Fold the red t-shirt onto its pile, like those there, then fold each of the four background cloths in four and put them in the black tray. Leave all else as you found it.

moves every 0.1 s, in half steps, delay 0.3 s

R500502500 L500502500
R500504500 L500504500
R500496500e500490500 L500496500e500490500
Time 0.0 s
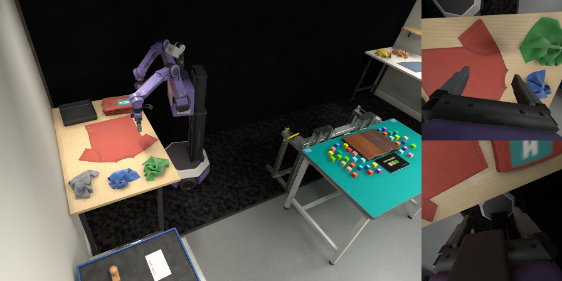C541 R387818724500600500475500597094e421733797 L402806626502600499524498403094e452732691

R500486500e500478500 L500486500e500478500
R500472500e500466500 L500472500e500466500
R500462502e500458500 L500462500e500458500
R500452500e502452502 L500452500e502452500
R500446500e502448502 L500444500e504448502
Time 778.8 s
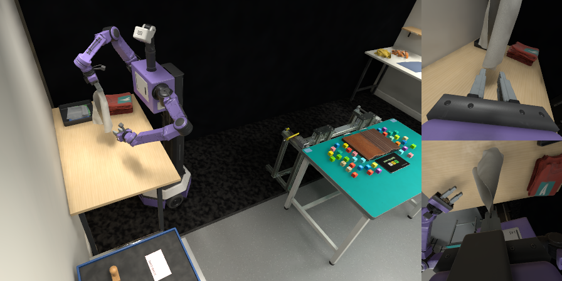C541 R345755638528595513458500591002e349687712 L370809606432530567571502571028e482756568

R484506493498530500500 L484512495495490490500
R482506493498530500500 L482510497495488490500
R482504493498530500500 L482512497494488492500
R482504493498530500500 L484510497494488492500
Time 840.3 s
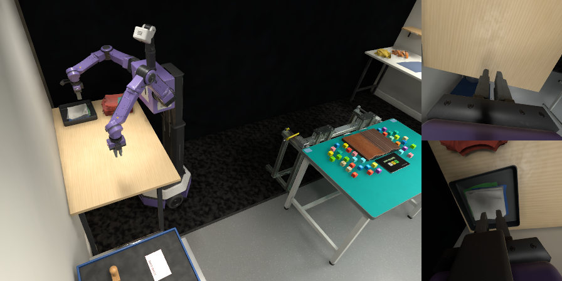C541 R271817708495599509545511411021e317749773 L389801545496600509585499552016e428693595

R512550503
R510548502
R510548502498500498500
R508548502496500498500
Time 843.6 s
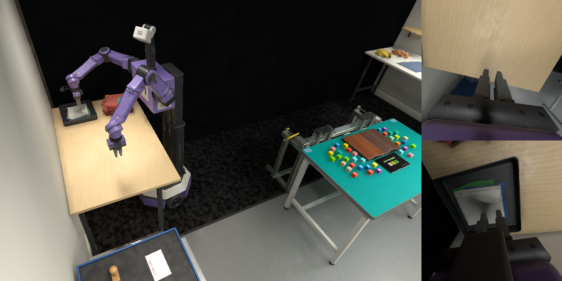C541 R267826704495600508545510411021e313749767 L389801545496600509585499552016e428693595

hold
hold
hold
hold
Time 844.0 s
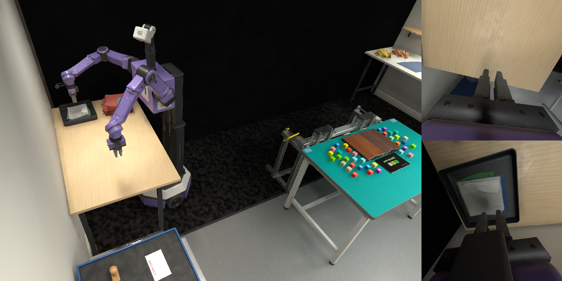C541 R263820702496599510545511411021e312748764 L389801545496600509585499552016e428693595

R502496498500500500540 L500502502500500500540
R506482494498500500540 L502498504500500500540
R514466491496500500540 L504494508498500498540
R523454487496500498523 L505490512498500498524
R531442486496500498500 L507486516496500498500
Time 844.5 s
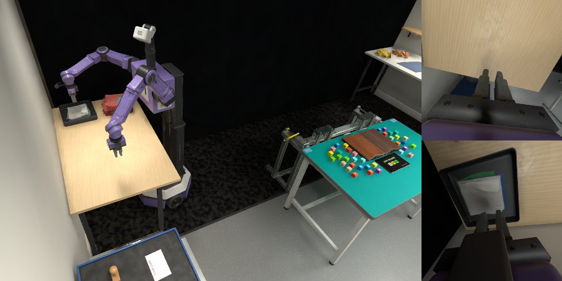C541 R263819702495599510545511411042e312747764 L389800545496600509585499552046e429693595

R537438484496500496500 L507482520
R543440482494500498500 L507482522496500498500
R547446478494500496500 L507480522
R551450477 L507478524496500498500
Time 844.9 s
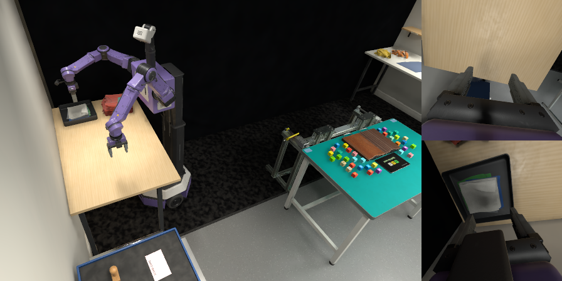C541 R267810700496600507545508411080e313744766 L390797548497600508586499552080e429690599

R553454477496500496500 L507478524
R559458475 L507478524496500496500
R563462473496500498500 L509478526
R562468471496500498500 L509480526496500496500
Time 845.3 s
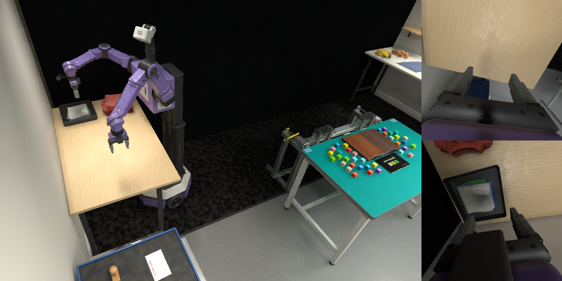C541 R275799696498600504545505411080e314742767 L391793552498600505585499552080e431687606

R557474475496500498500 L509482524
R547484478 L507488520498500498500
R539490484498500498500 L503492514
R523498489 L502498508
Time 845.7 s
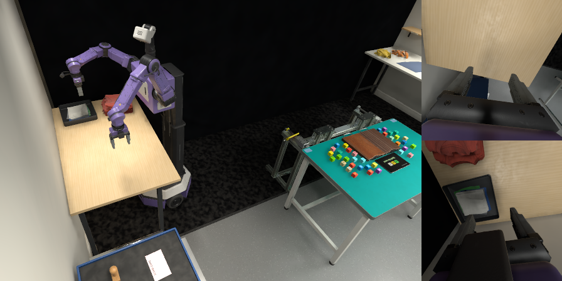C541 R286792691499600502545502411080e314740767 L393788556500600503585498552080e432684612

R510502495
hold
hold
hold
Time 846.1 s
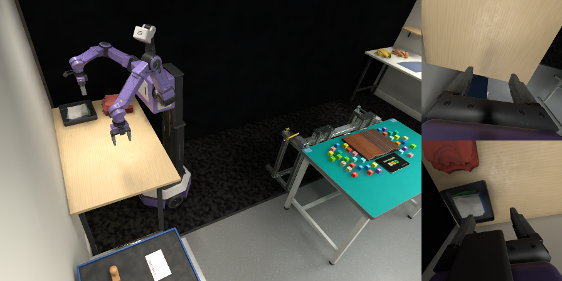C541 R292789688499600501545501411080e314739767 L394786559501600502585498552080e433683615

hold
hold
hold
hold
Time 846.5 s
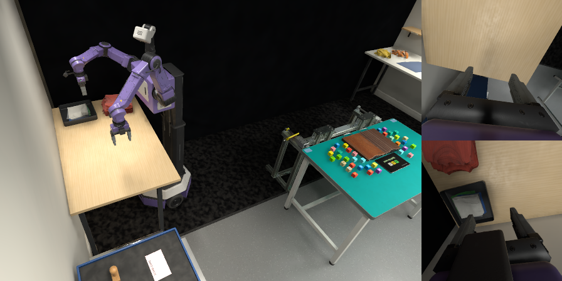C541 R292789688500600501545501411080e314739767 L393785559501600502585498552080e433683615

hold
hold
hold
hold
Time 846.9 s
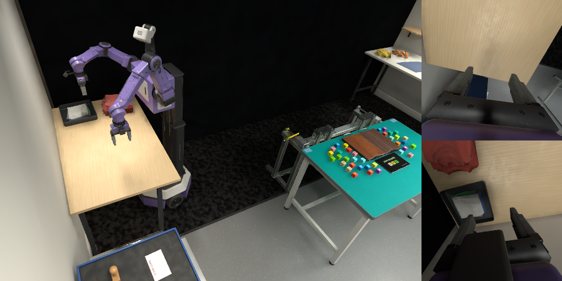C541 R292789688500600501545501411080e314739767 L394786559501600502585498552080e433683615

done
